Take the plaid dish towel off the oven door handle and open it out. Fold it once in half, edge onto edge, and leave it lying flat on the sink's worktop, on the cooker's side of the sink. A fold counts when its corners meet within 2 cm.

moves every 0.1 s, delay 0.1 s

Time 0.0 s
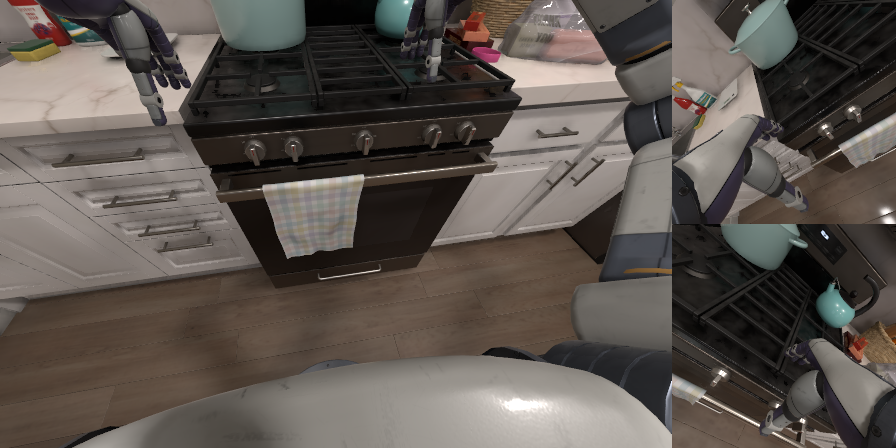C553 R537534371500600500483500598096t515488623i521606624m504606625r487607622l472604602e603529313 L440534335500600500518500402096t515512623i521394624m504394625r487393622l472396602e379518271 E490552

hold
E506490
E521467
E538440
E548425
E544432
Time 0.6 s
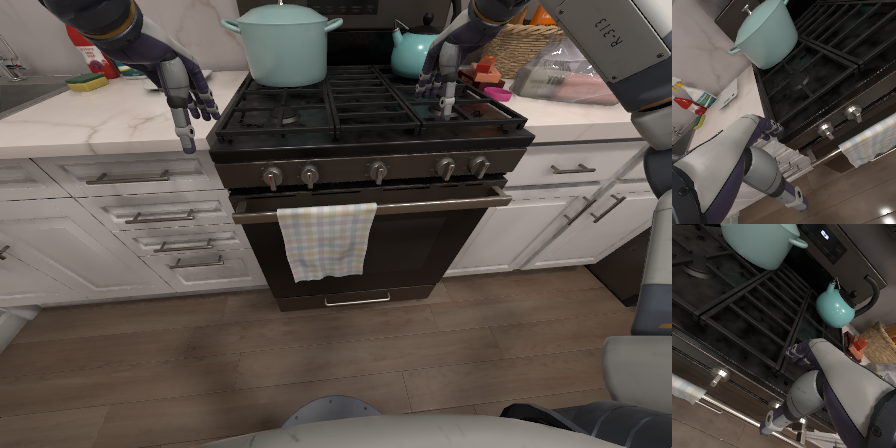C545 R550537365500600500492500600096t515488623i521606624m504606625r487607622l472604602e610532301 L450537338500600500509500400096t515512623i521394624m504394625r487393622l472396602e383521279 E496544

E529456
hold
hold
hold
hold
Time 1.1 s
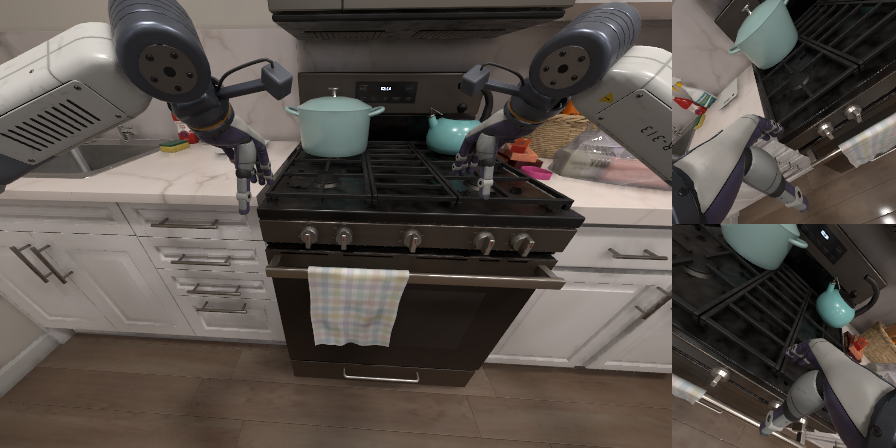C533 R567541356500600500505500600096t515488623i521606624m504606625r487607622l472604602e619537284 L464541342500600500496500400096t515512623i521394624m504394625r487393622l472396602e390525292 E503533

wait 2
R499503490498500502500t500509501i500491501m500491500r500491500l500493504 L501504496t500491501i500509501m500509500r500510500l500507504
R498505479495500505500t500512501i500488501m500488500r500488500l500491505 L502509492501500500500t500489501i500512501m500512500r500512500l500509505
R497508466492500508500t500514501i500487500m500488500r500489500l500491504 L504514487502500500500t500486501i500513500m500512500r500512500l501509504
R495511457490500510500t500512500i500489500m500488500r500488500l501490504 L505519485502501500500t500488500i500511500m500512500r500512500l501510504
R494514451489500511500t500512500i500488500m500488500r500488500l501492502 L505525484502501500500t500488500i500512500m500512500r500512500l500508502
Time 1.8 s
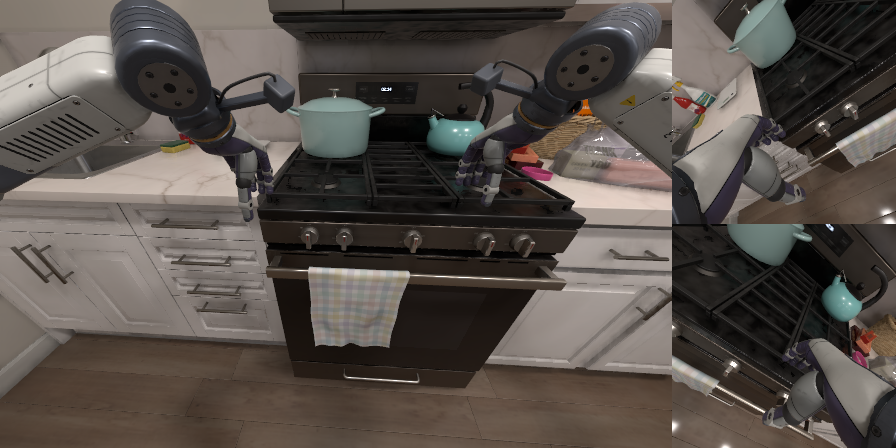C533 R566543348494600494504506600079t515500624i521593625m504595625r488595622l472595607e622538281 L465544339500600501496501400079t515500624i521407625m504405625r488405622l472405607e389526292 E503533

R494514450487501512500t500512500i500488500m500488500r500488500l500484501 L505530485503500500500t500488500i500512500m500512500r500512500l500516501
R494515451486501512500t500511500i500488500m500488500r500488500 L505534487503500501500t500489500i500512500m500512500r500512500
R494515455485502512500t500510500i500488500m500488500r500488500l500489500 L506536491503500501500t500490500i500512500m500512500r500512500l500511500
R495516462485503512500t500509500i500488500m500488500r500488500l500493500 L506537495503500501500t500491500i500512500m500512500r500512500l500507500e498511503
R495515469485504512500t500509500i500495500m500495500r500495500 L505537498503500501500t500491500i500505500m500505500r500505500e498511503
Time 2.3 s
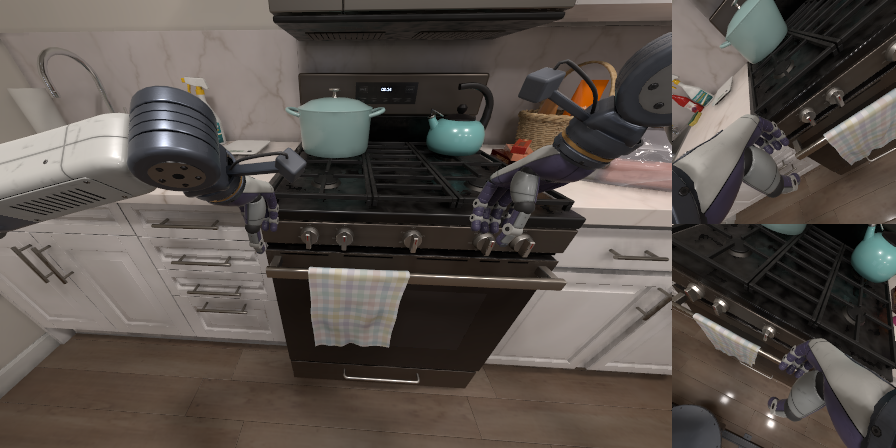C533 R562551320472591471503531595038t515519625i521571625m504573625r488574622l473575609e632546269 L468562332499600507495507400038t515481625i521429625m504427625r488427622l472425609e386533292 E503533

R496515474484504512500t500503500i500496500m500495500r500495500l500495500 L504538499503501501500t500497500i500504500m500505500r500505500l500505500
R496514478484505511500t500504500 L504538499503500501500t500496500
R496514481484505510500t500503499i500497499m500498499 L504537499504500501500t500497499m500501499
R496514482484505510500t501510498i500494499m500497499e507505484 L505537500505500501500t501490498i500506499m500503499
R496514483484505510500t500503500i500499500m500499500e506506485 L504538500506501501500t500497500i500502500m500501500
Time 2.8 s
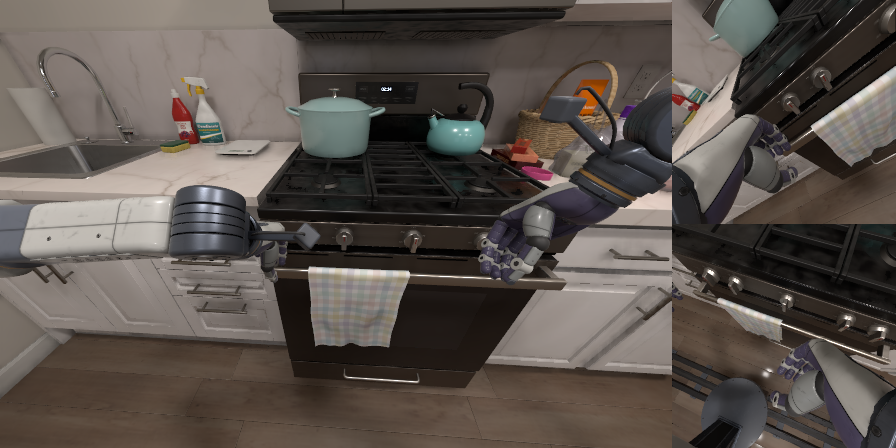C533 R559558307452573451502556583023t515527624i521565625m504566625r488567622l473569609e636550261 L470581332497599514494514401024t515473624i521435625m504433625r488434622l472431609e387541295 E503533

R496513486484505509500t500506499i500498500m500498500e505507488 L504538500507501501500t500494499i500503499m500502500
R496513488484504508500t499496501i500503501m500501501 L504538500508500501500t499503501i500497501m500500501
R496512490483504509500 L504537501509500502500i500497500
R496512490483504509500m500501500 L504537501510501502500m500499500e510522510
R495511491483504508500i500501500 L505533500511501502500t500502500i500499500e512520511
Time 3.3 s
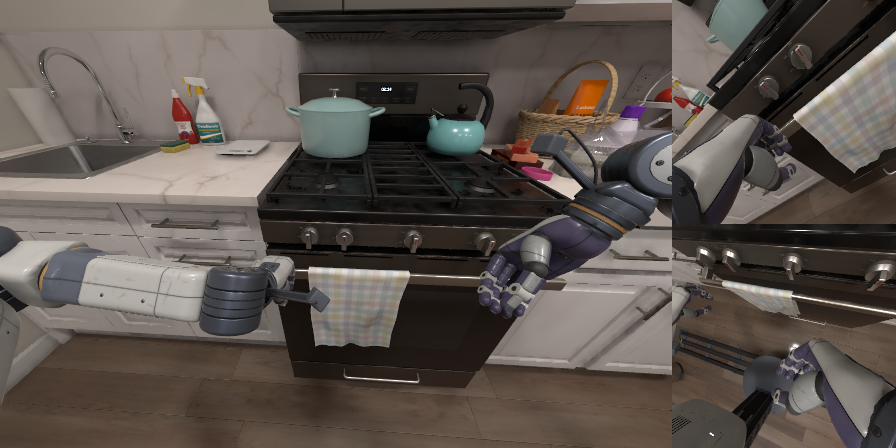C533 R556563300439550439498576565021t515529624i521565626m504566626r488567622l473569609e638554256 L472599332495597526493525403020t515470624i521435625m504435626r488434622l472431609e389550299 E503533

R495511491484504508500 L504527500512501502500
R495511492484504508500 L504520500513501502500
R496511493483504507500 L503513500513501502500
R495510494483503507500 L503508500513501502500
R495510494483503507500 L503504500512502502500
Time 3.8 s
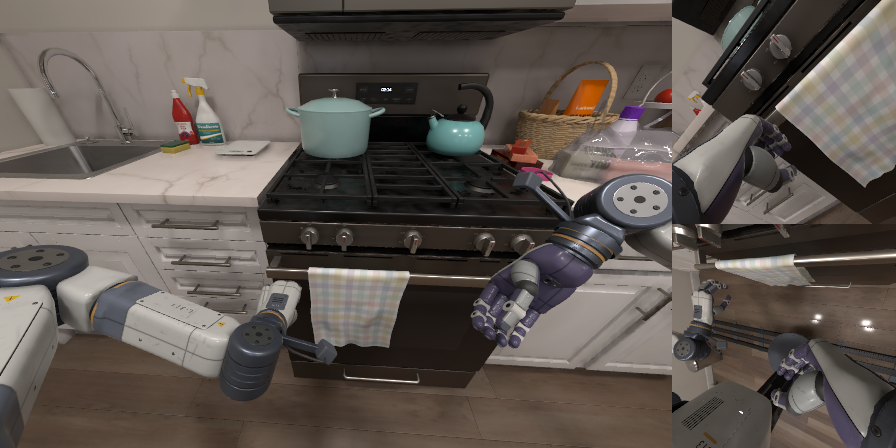C533 R553568295429521433490591540023t515528624i521565626m504566625r488567622l473569609e639557253 L474611333492589546490545411023t515472624i521434625m504434625r488434622l472431609e395561304 E503533

R495510494483503507500 L503501499512502503500e512506507
R495509495482503507500 L503498499512502503500
R496509496482502507500 L503496499512502502500
R495509496483502507500 L502494500512502502500e504510501
R495509496483502507500 L501493500512502502500e501514498
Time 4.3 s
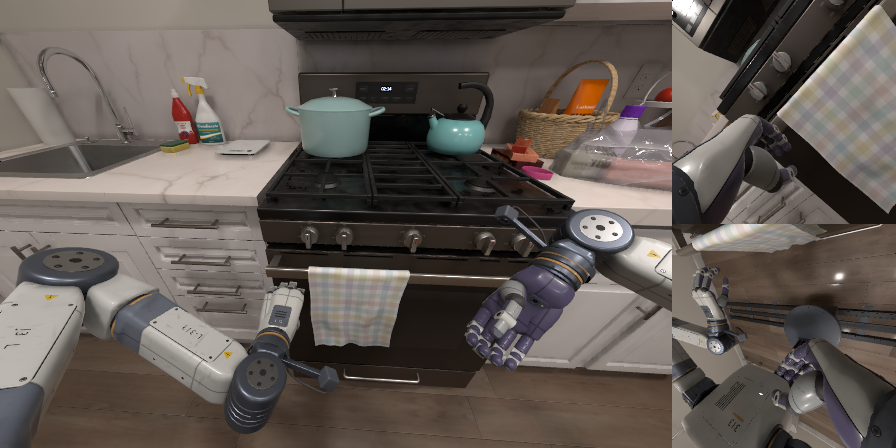C533 R550571292425491435479597510023t515528624i521566626m504566625r488567622l473569609e639561252 L476610333491576564485563424023t515472624i521434625m504434625r488434622l472431609e400564307 E503533

R495509497483502507500 L501493499512502502500e499517496
R495509499482501507500 L502494499512503503500e498518495
R495509500482501507500 L502494499513503503500e497517495
R496509501483501507500 L501495499513503502500e496517493
R496508502483501507500 L501497499512503502500e494517492
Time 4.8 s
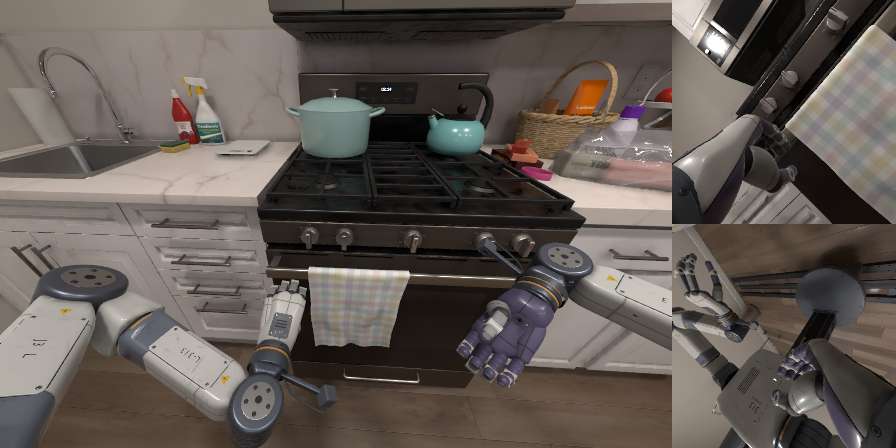C533 R548575291427459446466591478023t515528624i521566626m504566625r488567622l473569609e638566254 L477606334491558581478578442023t515472624i521434625m504434625r488434622l472431609e399574304 E503533

R496508502482500507500 L501499499512503502500e494517491
R495508502482500507500 L502500499512504502500e493516490
R495508502483500507500 L501501499512504502500e492516489
R496508502483500507500 L501502499512504502500e492516488
R496507504483499507500 L501501499512504502500e492515488
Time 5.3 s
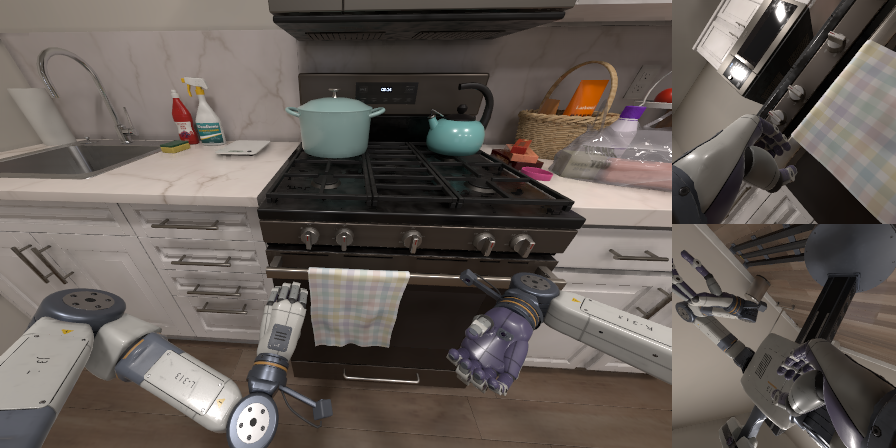C533 R546578293433436463455575452023t515528624i521566626m504566625r488567622l473569609e636572257 L477605333494539592472588461023t515472624i521434625m504434625r488434622l472431609e396583299 E503533

R496508506483499508500 L501501499512504502500e492514487
R495508507483498508500 L500502499512504502500e492514487
R496508508483498508500 L500502499512504503500e493512487
R496508509483498509500 L500503499512504503500e493511488
R496507509483498509500 L500502500512504502500
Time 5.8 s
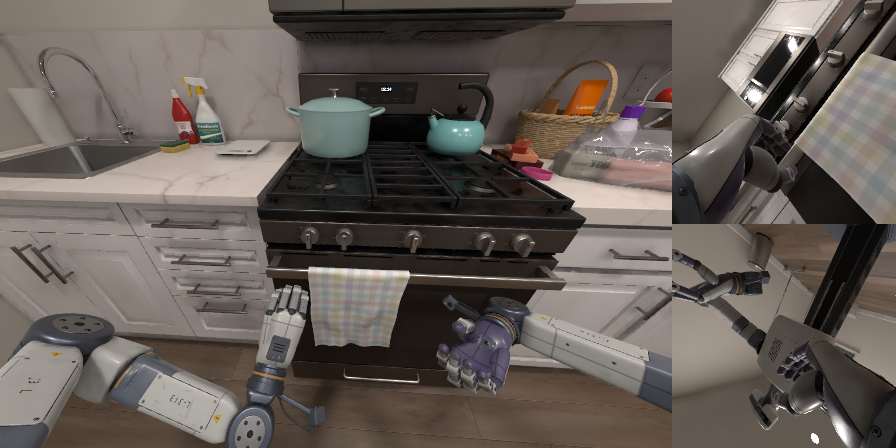C533 R544581298444419484448550431023t515528624i521566626m504566625r488567622l473569609e632580261 L478605333499518598465592483023t515472624i521434625m504434625r488434622l472431609e392589293 E503533

R495508508483498509500 L501502500511505502500
R496508509484497509500e490514510 L501502500511505502500
R496508509484497509500 L500502499511505502500
R496508511484496509500 L500502499511505503500
R495509511484496510500 L500501499511506503500e496501496
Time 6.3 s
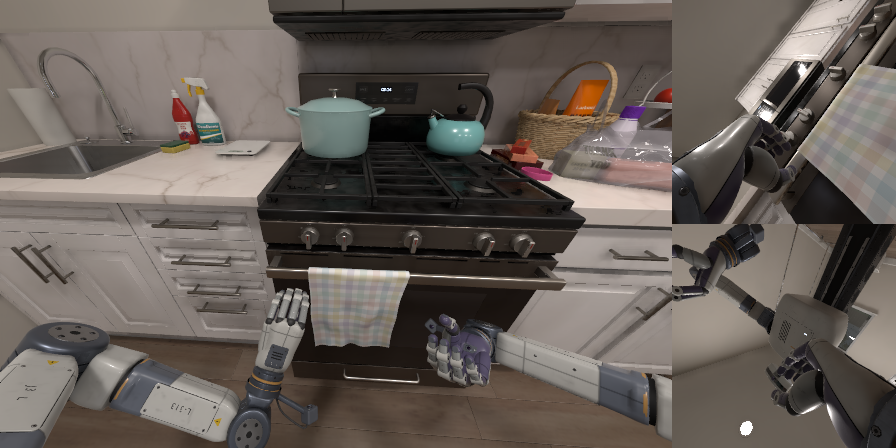C533 R542585303458410507446519418023t515528624i521566626m504566625r488567622l473569609e627588266 L479605333507498600461592505023t515472624i521434625m504434625r488434622l472431609e391590292 E503533

R496509512484496511500 L500501500511506503500e494503493
R496510512484496511500 L499502500511506503500
R496510512485495511500 L499502500511506502500
R496510512485495510500 L500502500511506502500
R496510512485496511500 L500502500511506503500
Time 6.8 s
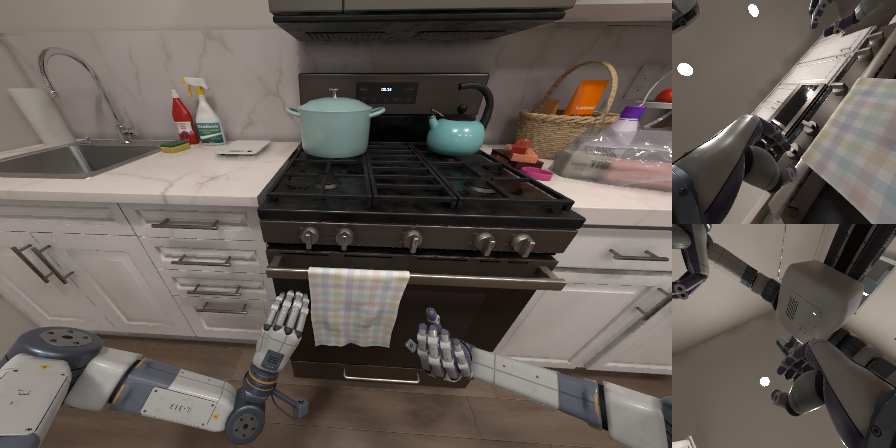C533 R541590310473408530453485413023t515528624i521566626m504566625r488567622l473569609e619598270 L479605332518479596458587527023t515472624i521434625m504434625r488434622l472431609e390590291 E503533

R496510512486496511500 L500501500511506503500
R496511513486495512500e483516507 L500501500511505503500
R496512514486495512500 L500501500511505502500
R495513513487495512500e481520501 L500502500510506503500e501501500
R496513513487495513500e480524495 L500502500510506503500e499503497
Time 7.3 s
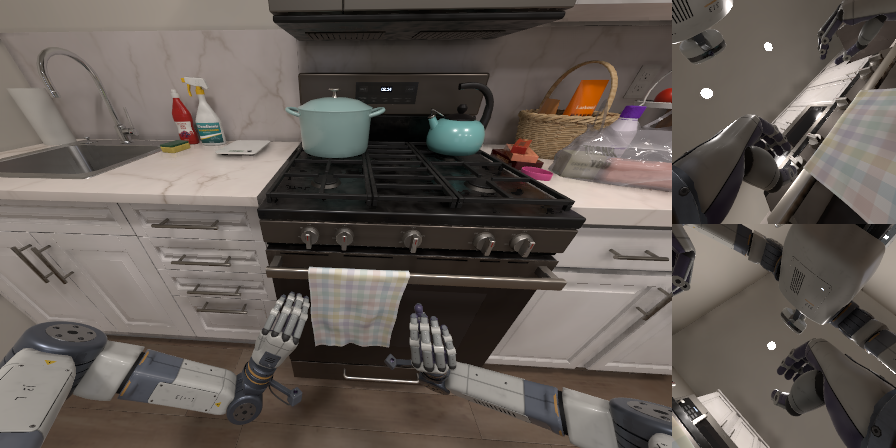C533 R540595317486414549465458416023t515528624i521566626m504566625r488567622l473569609e612605272 L479605332528463589458578546023t515472624i521434625m504434625r488434622l472431609e391589292 E503533

R496513513487494514500e479526492 L499502500511506503500
R496513514487494513500e479525491 L499501501511505502500
R496513513488495513500e480523490 L500501501509505502500
R496512512489496512500e481521489 L500500500508504502500
R497510510491496510500e484517490 L500500500506503502500
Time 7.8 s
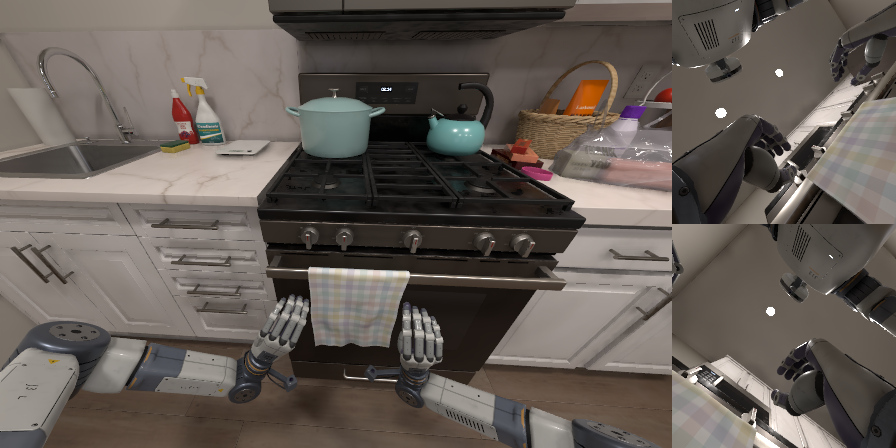C533 R538602325499425567486434426023t515528624i521566626m504566625r488567622l473569609e602617268 L479605332538450578460566563023t515472624i521434625m504434625r488434622l472431609e392590293 E503533

R498507507493497507500e489511492 L500500500505503501500
R499504504496499504500e495506495
hold
R500500500499500500500 L500500500
hold
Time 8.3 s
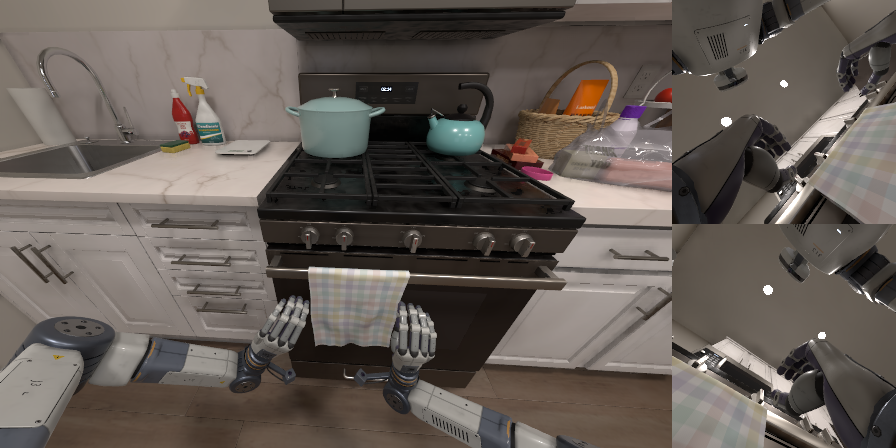C533 R537605328504433574496426433023t515528624i521566626m504566625r488567622l473569609e597622265 L480605331542445572461561569023t515472624i521434625m504434625r488434622l472431609e393589294 E503533

hold
hold
R500502500 L500502500
R500506500e499505500 L500506500e500506499
R500510500e500510500 L500510500e499511499
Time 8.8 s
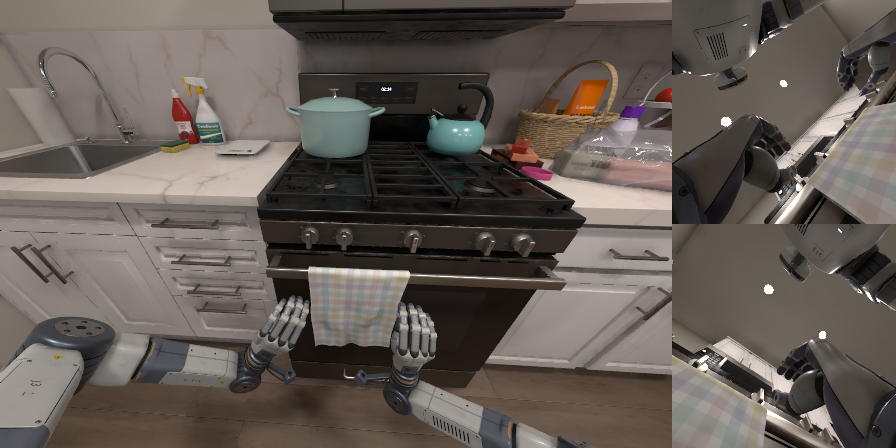C533 R537606328504433574496426433023t515528624i521566626m504566625r488567622l473569609e597622265 L480606331542445572461561569023t515472624i521434625m504434625r488434622l472431609e393589294 E503533

R500514500e500515500 L500515500e499515499
R500517500e500518500 L500518500e500517500
R500522500e499521500 L500522500e501521500
R500525500e498523500 L500525500e501523500
R500525500e498523500 L500525500e501523500
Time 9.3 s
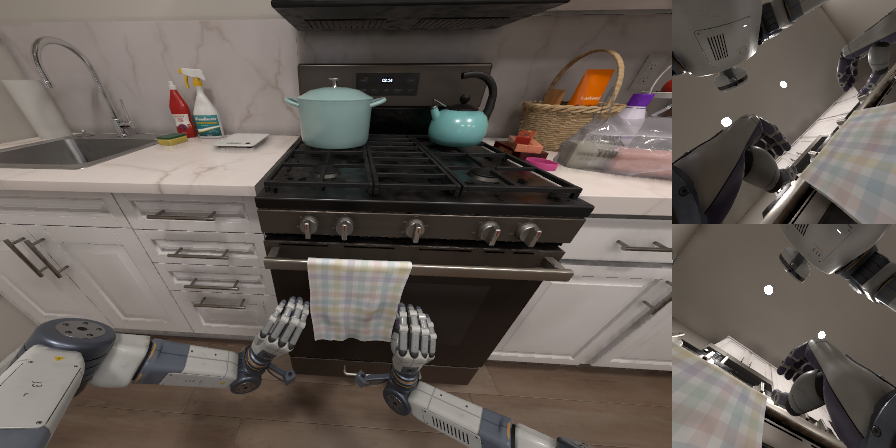C533 R537607328504433574496426433023t515528624i521566626m504566625r488567622l473569609e596623265 L480607331542445572461561569023t515472624i521434625m504434625r488434622l472431609e393590294 E503533

R500524500e499522500 L500524500e501523500
R500522500e500522501 L500522500e500522500
R500522500e500522500 L500522500e500522500
R500521500e500522500 L500521500e499521500
R500522500e500522500 L500522500e500522500
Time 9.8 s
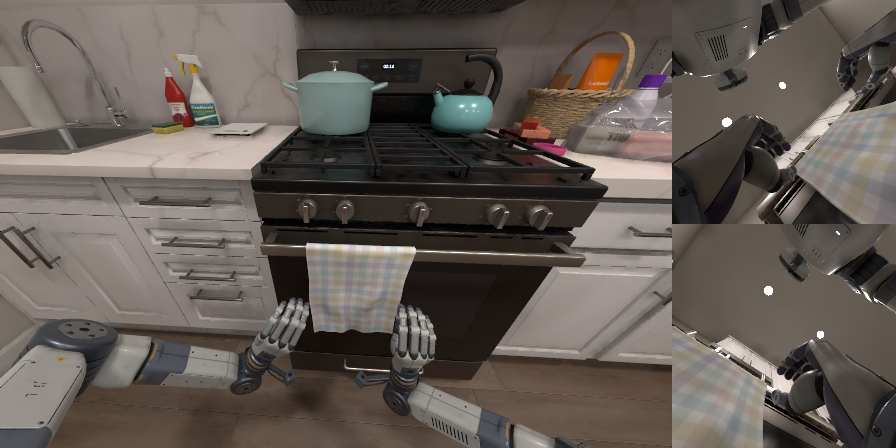C533 R537607328504433574496426433023t515528624i521566626m504566625r488567622l473569609e596622265 L479607331542445572461561569023t515472624i521434625m504434625r488434622l472431609e394589294 E503533

R500522500e500522500 L500522500e500522500
R500522500e500522500 L500522500e500522500
R500522500e500522500 L501522500e500522500
R500521500e500522500 L501521500e499522500
R500523500e500522500 L500523500e500522500
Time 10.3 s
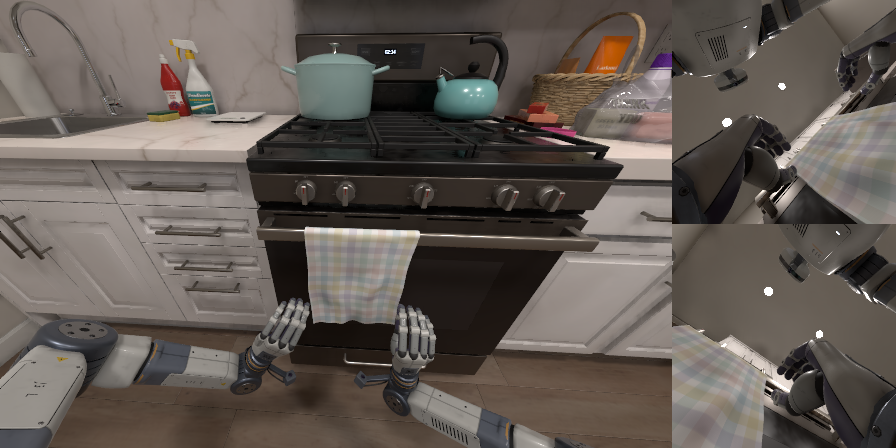C533 R537607328504433574496426433023t515528624i521566626m504566625r488567622l473569609e596623265 L480607331542445572461561569023t515472624i521434625m504434625r488434622l472431609e394590294 E503533

R500521500e500521500 L499521500e500521500
R500521500e500521500 L500521500e500521500
R500520500e500521500 L500520500e499521500
R500520500e500521500 L500520500e499520500
R500521500e500521500 L500521500e500521500
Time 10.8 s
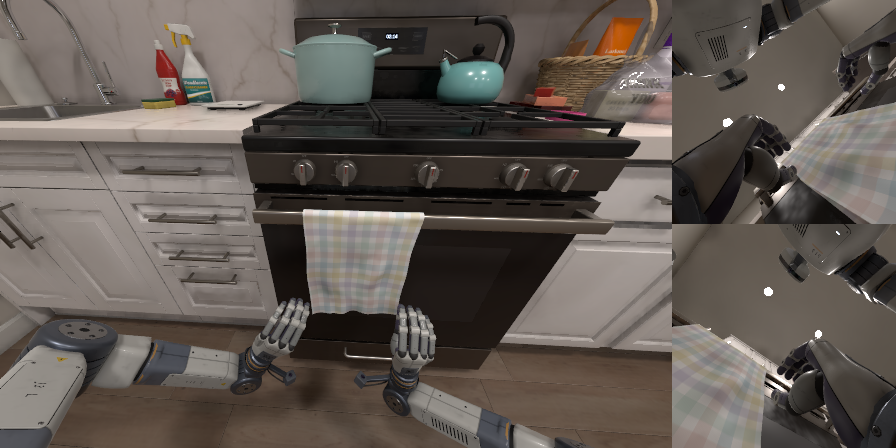C533 R537607328504433574496426433023t515528624i521566626m504566625r488567622l473569609e596623265 L480607331542445572461561569023t515472624i521434625m504434625r488434622l472431609e394590294 E503533

R500521500e500521500 L500521500e500521500
R500522500e499521500 L500522500e500522500
R500521500e500521500 L500521500e500521500
R500521500e500521500 L500522500e500521500
R500519500e501520500 L500519500e499520500
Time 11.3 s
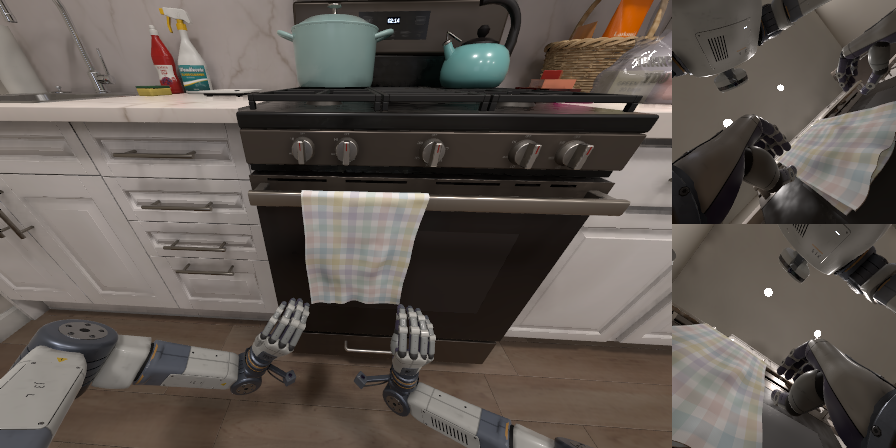C533 R537607328504433574496426433023t515528624i521566626m504566625r488567622l473569609e596623265 L480607331542445572461561569023t515472624i521434625m504434625r488434622l472431609e394590294 E503533

R500520500e500521500 L500520500e499520500
R500521500e500521500 L500521500e500521500
R500521500e500521500 L500521500e500520500
R500521500e500521500 L500521500e500521500
R500522500e500522500 L500521500e500521500
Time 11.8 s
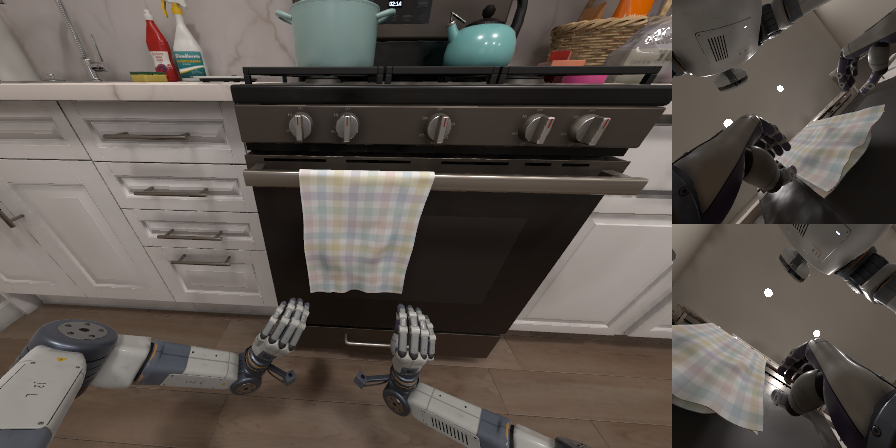C533 R537607328504433574496426433023t515528624i521566626m504566625r488567622l473569609e596623265 L480607331542445572461561569023t515472624i521434625m504434625r488434622l472431609e394590294 E503533

R500522500e500522500 L500522500e500522500
R500521500e500521501 L500521500e500521500
R500518500e501520501 L500519500e499520500
R500515500e503519501 L500515500e497517500
R501511500e502515500 L500511500e497513500
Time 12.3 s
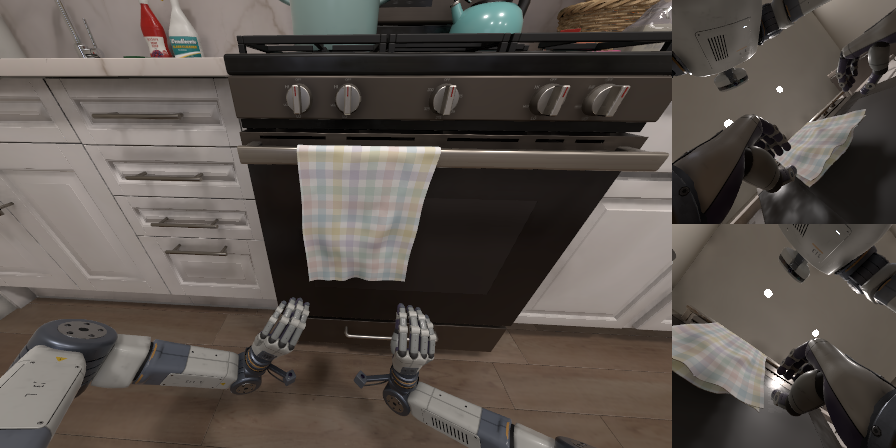C533 R537607328504433574496426433023t515528624i521566626m504566625r488567622l473569609e596622265 L480607331542445572461561569023t515472624i521434625m504434625r488434622l472431609e394589294 E503533

R501507500e501508500 L500507500e499507500
hold
hold
hold
hold
R500498509502500500500e494503502 L504499509501501500500
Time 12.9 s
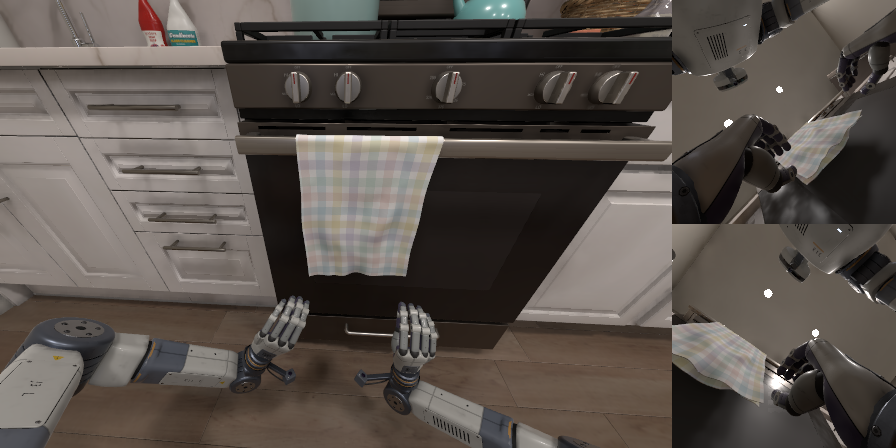C533 R537606328504433574496426433023t515528624i521566626m504566625r488567622l473569609e597622265 L480606331542445572461561569023t515472624i521434625m504434625r488434622l472431609e393589294 E503533

R502494520504500500500e488505505 L509498519503502500500
R503490530506500500500e482505509 L514495529505503500500
R504487534507499499500e479504512 L516493533505503500500
R503484529505499499500e483503510 L513488528504503500500
R502482520503500500500 L508485519503502500500
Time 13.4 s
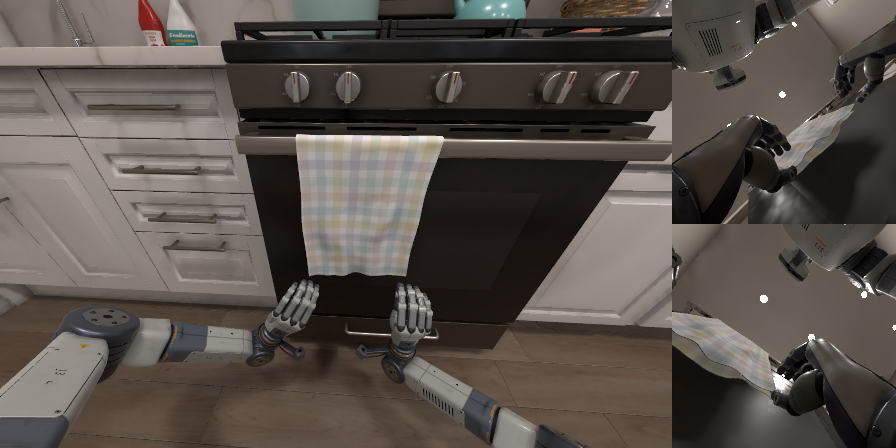C533 R539600342503426568496432426023t515528624i521566626m504566625r488567622l473569609e589624270 L486602344546440566465556575023t515472624i521434625m504434625r488434622l472431609e402589301 E503533

R501482511 L504484511
R501486505 L502487505
R501492501 L501491502
hold
hold
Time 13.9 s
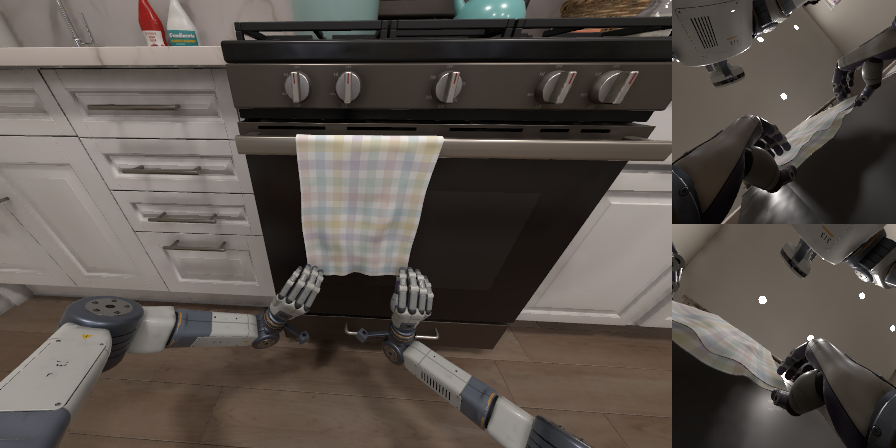C533 R539594345503426567497433426023t515528624i521566626m504566625r488567622l473569609e589623271 L487596347546439565465555576023t515472624i521434625m504434625r488434622l472431609e402586302 E503533

hold
hold
hold
Rt500506500i500494500m500495500r500495500l500495500 Lt500495500i500505500m500505500r500505500l500505500
hold
Rt500505500i500494500m500495500r500494500l500495500 Li500506500m500505500r500505500l500505500
